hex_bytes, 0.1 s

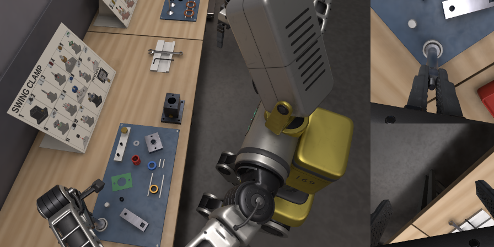R 150 664 765, 0 100 0, -65 0 -76, 110. L -301 775 130, 0 100 0, 53 0 -85, 11. Base. Camera 898, -2 87 50, 100 2 0

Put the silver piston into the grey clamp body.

8008008008008008000008008017D7800800800FFF800800800
